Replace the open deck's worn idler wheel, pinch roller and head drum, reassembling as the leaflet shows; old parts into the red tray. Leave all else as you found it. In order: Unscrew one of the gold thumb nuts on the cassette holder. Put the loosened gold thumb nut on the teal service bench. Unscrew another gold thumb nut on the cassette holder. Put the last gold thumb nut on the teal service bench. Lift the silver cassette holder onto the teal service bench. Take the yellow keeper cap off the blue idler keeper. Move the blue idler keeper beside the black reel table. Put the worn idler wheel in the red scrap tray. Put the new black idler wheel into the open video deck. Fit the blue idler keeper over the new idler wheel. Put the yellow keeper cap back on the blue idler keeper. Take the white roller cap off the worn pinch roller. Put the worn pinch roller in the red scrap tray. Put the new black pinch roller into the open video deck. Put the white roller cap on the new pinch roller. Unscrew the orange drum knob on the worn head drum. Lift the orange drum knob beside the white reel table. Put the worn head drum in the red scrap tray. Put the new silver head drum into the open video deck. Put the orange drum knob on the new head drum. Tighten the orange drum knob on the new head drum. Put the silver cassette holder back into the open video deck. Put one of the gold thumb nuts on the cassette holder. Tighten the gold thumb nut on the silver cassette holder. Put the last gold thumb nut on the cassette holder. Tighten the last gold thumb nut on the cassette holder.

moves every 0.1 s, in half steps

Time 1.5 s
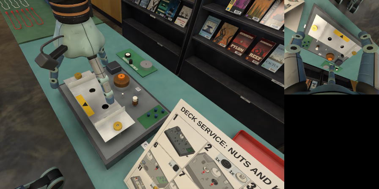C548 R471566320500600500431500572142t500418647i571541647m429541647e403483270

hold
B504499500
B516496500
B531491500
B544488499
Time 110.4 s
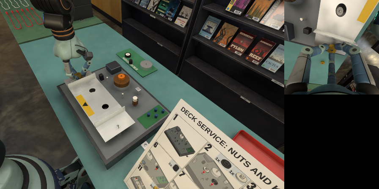C548 R445596359500600500413500451019t500482646i515508646m485509646e433482289

R500498500500490500500
hold
hold
hold
R498498500
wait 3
Rt500509496i489495494m512495494
Rt500503499i497498499m504498499
Rt500499500i501501500m499501500
R500498500t500497500i503501500m497502500
Rt500496500i503502500m496502500
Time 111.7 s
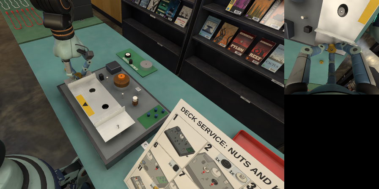C548 R445596359500600500413500450024t500480647i518509646m483510647e433482289

hold
hold
Ri501501500
R500498500
R500492500i501501500
R500486500500506500500t500499500
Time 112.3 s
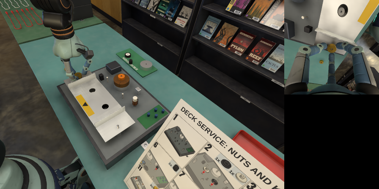C548 R445595359500600500413500450030t500477647i520511646m480512647e432482289

R500490500500528500500m499500500
R500496500500552500500
R500500500500576500500
R500500500500592500500
R500500500500600500500
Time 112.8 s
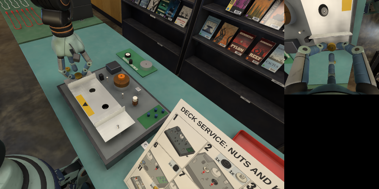C548 R445594359500600500400500502031t500476647i520511646m480511647e432482288

R500500500500602500500
R500500500500600500500
R500500500500602500500
R500500500500602500500
R500500500500600500500
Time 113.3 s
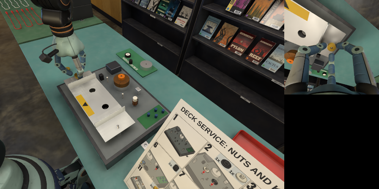C548 R445594358500600500444500583031t500476647i520511646m480512647e432482288

R500500500500600500500
R500500500500600500500
R500500500500602500500
R500500500500598500500
R500502500500580500500
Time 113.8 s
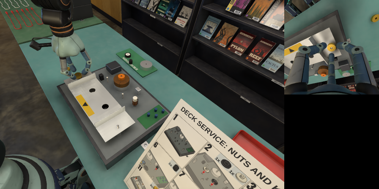C548 R445594358500600500534500594031t500476647i520511646m480512647e432482288

R500502500500560500500
R500504500500532500500
R500508500502512500500
R500512500
R500510500
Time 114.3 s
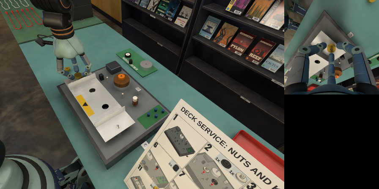C548 R445595358500600500560500580031t500476647i520511646m480512647e432482289

hold
R500502500
Rt500505500i496498500m505497500
hold
Rt500505500i496498500m505497500
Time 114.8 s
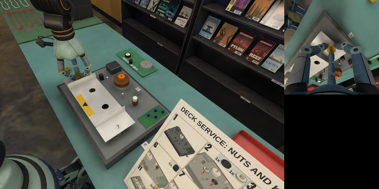C548 R445596359500600500559500581024t500480647i517510647m483510647e433482289

Rt500505500i496498500m505497500
R500500500500494500500t500501500i496498500m501500499
R500500500500472500500t500504498i496498498m505497497
R500500500500448500500t500508496i491494495m512493494
R500500500498422500500t500511495i489492493m514492493
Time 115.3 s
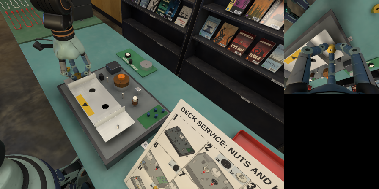C548 R445596359500600500535500594020t500482647i515510646m484509647e433482289

R500500500498406500500
R500500500500400500500
R500500500500400500500t500512494i488491493m514492492
R500500500500400500500t500513494i487490492m516491491
R500500500500400500500i486490492m516490491
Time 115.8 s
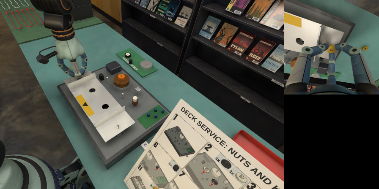C548 R445596359500600500445500583019t500482646i515509646m485509646e433482290

R500500500500398500500t500513494
R500500500500400500500
R500500500500400500500
R502500500500400500500
R502500500500400500500
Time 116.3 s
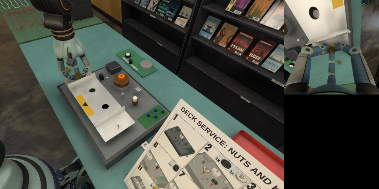C548 R445596358500600500400500505019t500482646i515509646m485509646e433482290

R500500502500404500500
R500500502500416500500
R502500502500438500500
R502498502500466500500i486489491
R502496502
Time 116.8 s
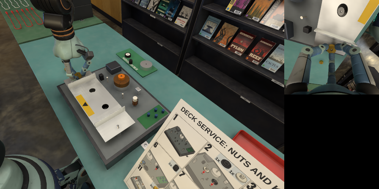C548 R445596358500600499414500450019t500482646i515509646m485509646e433482290

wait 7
R500500500500500500500i486488491m515488491
hold
hold
hold
Rt500511495i489491493m512491493
Rt500504498i496496498m505496498
Rt500499500i501500500m499500500
Rt500497500i502501500m497501500
Rt500495500i504502500m496502500
hold
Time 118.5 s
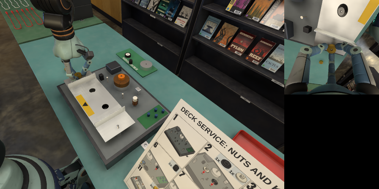C548 R445596358500600500414500450025t500479647i518511646m483510647e433482290

hold
Rm498501500
hold
R500492500
R502484500500504500500i502501500
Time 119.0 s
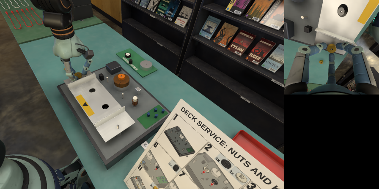C548 R445595359500600499413500450031t500476647i519511646m480512647e433482289

R502486500502524500500
R500494502502548500500
R498498502500572500500
R500500500498590500500
R500500500500600500500
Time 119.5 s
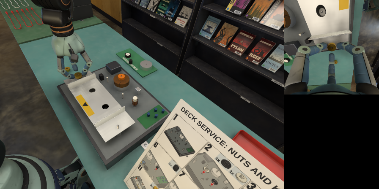C548 R445594359500600500400500509032t500476647i521512646m480512647e432482288

R500500500500600500500
R500500500500598500500
R500500500500598500500
R500500500500600500500
R500500500500600500500
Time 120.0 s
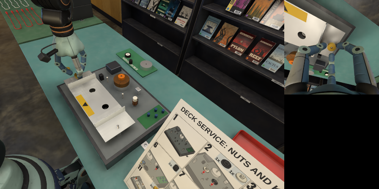C548 R445593359500600500449500586032t500476647i521512646m480512647e432482288

R500500500500600500500
R500500500500600500500
R500500500500600500500
R500500500500600500500
R500500500500586500500
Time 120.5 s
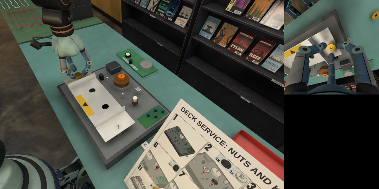C548 R445593359500600500538500592032t500476647i521512646m480512647e432482288

R500500500500566500500
R500504500500540500500
R500510500
R500512500
R500510500
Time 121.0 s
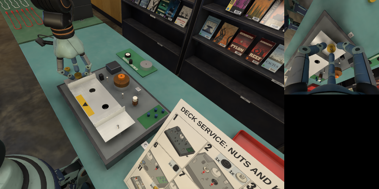C548 R445595359500600500559500580032t500476647i521512646m480512647e433482289

hold
R500502500
Rt500505500i497498501m505497500
hold
Rt500505500i496498500m505497500
Rt500500499i495497500m505497500
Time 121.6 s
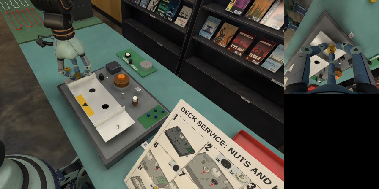C548 R445596359500600500559500581025t500480647i518511647m483510647e433482290

R500500500500498500500t500500499i495497499m501499499
R500500500500478500500i495497500
R500502500500452500500t500503499i497498498m506497497
R498500498500428500500t500507497i492495495m512494495
R498500498500408500500t500509497i491493494m514494494
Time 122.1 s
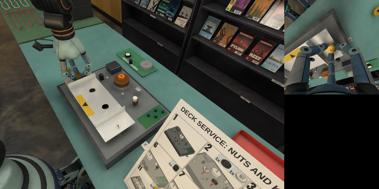C548 R445596359500600500530500595021t500480646i515510647m484508647e433482289

R498500500500400502500t500509497i489492494m515493493
R500500500500400500500t500509496i488491493m517493492
R500500500500400500500t500510496i487490492m518492491
R500500500500400500500t500512495i485489491m519492490
R500500500500398500500
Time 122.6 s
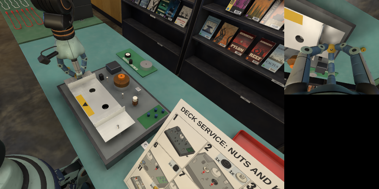C548 R445596359500600500440500580019t500482646i515509646m485508647e433482290

R500500500500400500500
R500500498500398500500
R500500498500398500500
R500500498500400500500
R500500498500402500500
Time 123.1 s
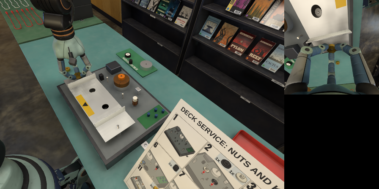C548 R445596359500600500400500498019t500482646i515509646m485508647e433482289

R500500500500416498500
R500500500500432498500
R502498500500460500500
Rt500507497i490491494m514496494
R502498500t500508496i488490493m515496493
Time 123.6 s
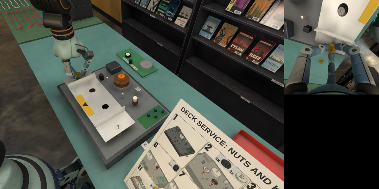C548 R445596359500600500414500449019t500482646i515509646m485508647e433482289

Rt500509496i487489492m517494492
Rt500511495i485489491m518493491
Ri484488490m519492490
hold
Rm518492490
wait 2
R500500500500500500500
hold
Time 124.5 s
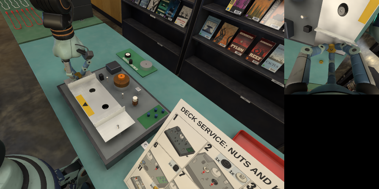C548 R445596359500600500414500449019t500482646i515509646m486509647e433482289

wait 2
Rt500507497i489493494m512495495
Rt500502499i497498499m503499499
Rt500498500i501501500m499501500
Rt500496500i503502500m497502500
Rt500496500i504502500m496502500
hold
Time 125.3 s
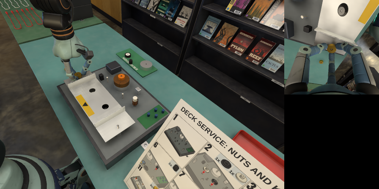C548 R445596359500600500414500450026t500478646i518511647m483510647e433482289

Rt500499500m497502500
hold
R500498500
R502490500
R502484500500508500500
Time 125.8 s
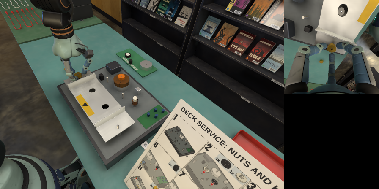C548 R445594359500600500413500450031t500477646i520512647m480512647e432482289

R502490500500530500500t500499501
R500496502500556500500
R500500502500580500500t500499500
R500500500500594500500
R500500498500600500500
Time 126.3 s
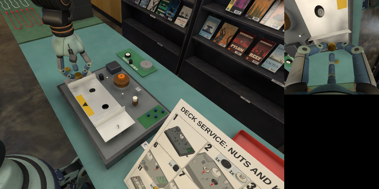C548 R445594359500600500401500514032t500476646i520512647m480512647e432482288

R500500500500602500500
R500500500500602500500
R500500500500600500500
R500500500500600500500
R500500500500600500500
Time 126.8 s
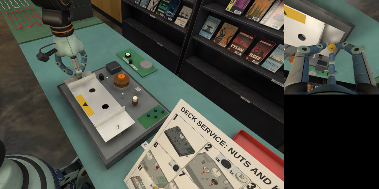C548 R445594359500600500454500589032t500476646i520512647m480512647e432482288

R500500500500598500500
R500500500500600500500
R500500500500600500500
R500500500500596500500
R500498498500582500500
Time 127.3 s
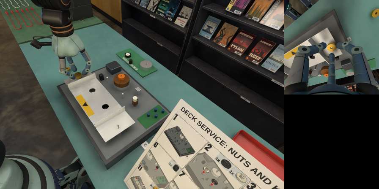C548 R445593358500600500542500591032t500476646i520512647m480512647e432482288

R500500498500560500500
R500506500500530500500
R500510502
R500512500
R500510500
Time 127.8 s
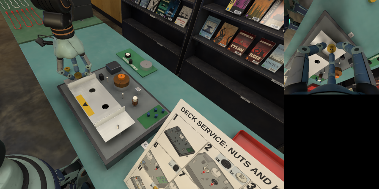C548 R445595358500600500559500581032t500476646i520512647m480512647e433482289

hold
hold
Rt500504500i495497499m505496499
hold
Rt500504500i495497500m505497500
Rt500504500i498499500m504498500
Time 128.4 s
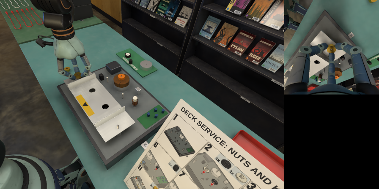C548 R445596359500600500559500581023t500480646i517510647m484509647e433482289

Rt500504500i501500500m500501500
Rt500501499i497498498m503498498
Rt500506497i490494495m509494495
Rt500510495i484491492m515491492
R500500500500494500500t500512495i482490491m517490491
R500500500500470500500i483491491
R500500500500444500500
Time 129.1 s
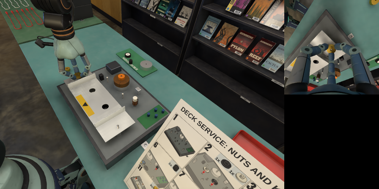C548 R445596359500600500551500586019t500482646i515508646m485508646e433482290

R500500498500420500500m517492491
R502500498500406502500
R502500500500402502500
R500500500500398500500
R500500500500398500500
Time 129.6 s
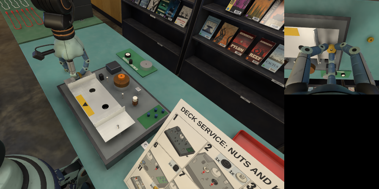C548 R445596358500600500469500595019t500482646i515508646m485509646e433482289

R500500500500398500500
R500500500500400500500
R502500500500400500500
R502500500500402500500
R500500500500398500500
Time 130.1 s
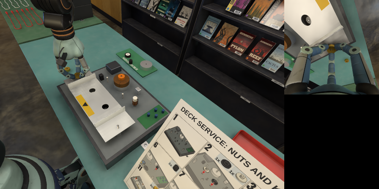C548 R445596358500600499405500531019t500482646i515508646m485509646e433482289

R500500500500398500500
R500500500500404500500
R500500502502420500500
R500500502502442500500
R500498502500468500500
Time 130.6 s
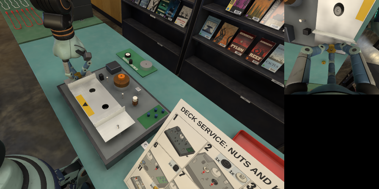C548 R445596358500600500411500454019t500482646i515508646m485509646e433482289

R500496502t500511495i483493492
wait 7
R500500500
Ri483492491
hold
hold
Rt500508496i487494493m513493493
Rt500503499i495498498m504498498
Rt500499500i501501500m499501500
Rt500497500i503502500m497502500
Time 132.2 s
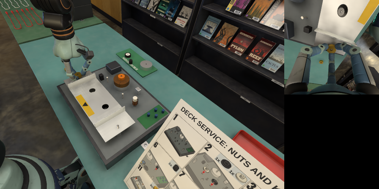C548 R445596358500600500414500450023t500481646i517510647m484510647e433482289

Rt500496500i504502500m497502500
hold
Rm497501500
Rt500499500i502501500m498501500
R500498500
R500492500
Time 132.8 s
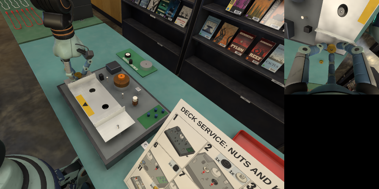C548 R445595359500600500414500450031t500477646i521512647m480512647e433482289

R500484500500504500500
R500488500500526500500t500499500
R500496500500550500500
R500500500500574500500
R500500500500592500500
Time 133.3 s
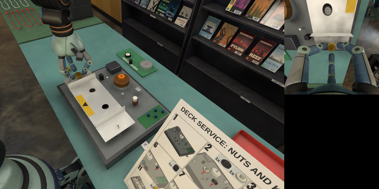C548 R445593358500600500400500491032t500476646i521512647m480512647e432482288

R500500500500598500500
R500500502500602500500
R500500502500600500500
R500500502500602500500
R500500500500600500500
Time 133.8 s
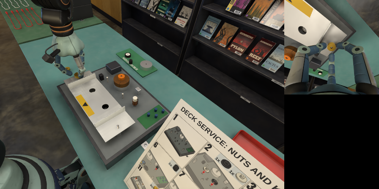C548 R445593359500600500436500577032t500476646i521512647m480512647e432482288

R500500498500598500500
R500500498500598500500
R500500500500600500500
R500500502500602500500
R500500500500598500500
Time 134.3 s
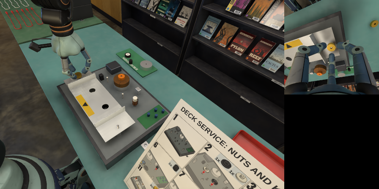C548 R445593359500600500524500597032t500476646i521512647m480512647e432482288

R500500500500584502500
R500502500500562502500
R500506500500536500500
R500510498
R500510500
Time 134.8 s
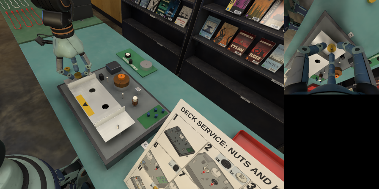C548 R445595358500600500559500580032t500476646i521512647m480512647e432482289

R502510500
hold
hold
hold
Rt500504500i495497500m504497500
hold
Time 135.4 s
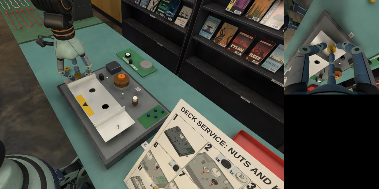C548 R445596358500600500559500581028t500478646i519511647m481511647e433482289

Rt500504500i495497500m504497500
Rt500504501i495497500m505498500
Rt500504501i497498500m505498500
Rt500502499i496498498m504498498
Rt500506496i490494494m509495494
Rt500510494i484491491m515491491
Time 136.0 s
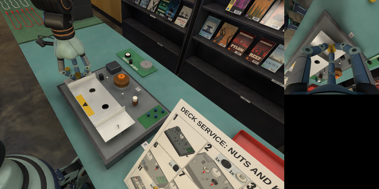C548 R445596358500600500559500581021t500481647i516509647m484509647e433482289

R500500500500486500500t500508496i488493494m512493494
R498500500500462500500
R498498500500438500500m511495495
R500498500500416500500m512495494
R500500500500402500500t500509496i488491493m514494493
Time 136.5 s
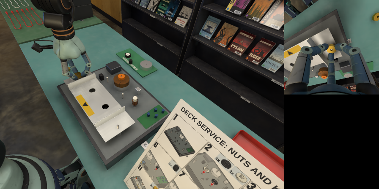C548 R445596359500600500520500598020t500482646i515510647m484508646e433482289

R498500500500398500500t500510495i487490492m515493492
R498498500500400500500t500511495i485489491m517492491
R500498500500398500500
R500500500500400500500
R500500498500400500500
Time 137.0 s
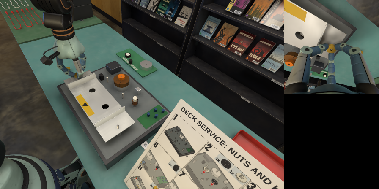C548 R445596359500600500431500572019t500482646i515509646m484508646e433482290

R500498498500400500500
R502500500500400500500
R502500500500398500500
R502500500500400500500
R500500500500408500500
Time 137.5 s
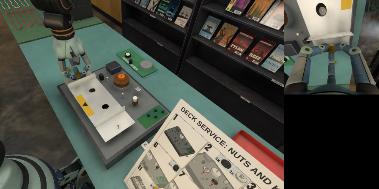C548 R445596359500600500401500486019t500482646i515509646m485508646e433482290

R500498500500426498500
R502498500500450498500
R502496500500478500500
hold
hold
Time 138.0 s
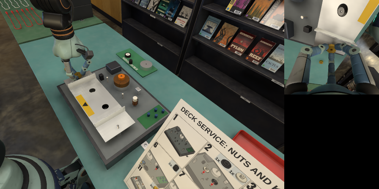C548 R445596359500600499414500450019t500482646i515509646m484508646e433482289

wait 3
Ri486488491m517493491
hold
hold
R500500500500500500500
hold
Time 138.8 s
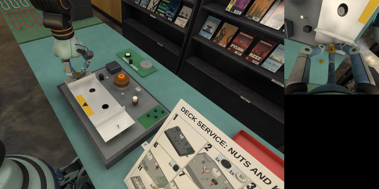C548 R445596359500600499414500449019t500482646i515509646m485509646e433482289

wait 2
Rt500507497i491493495m510495495
Rt500501499i498499499m502499499
Rt500498500i501501500m499501500
Rt500496500i503502500m497502500
Ri503501500m497502500
hold
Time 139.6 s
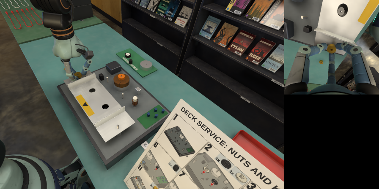C548 R445596359500600499414500450028t500478646i519510647m481511646e433482289

Ri503501500m498501500
Rt500499500m498501500
R500496500
R500488500i501501500
R500484502500510500500
R500490502502532500500
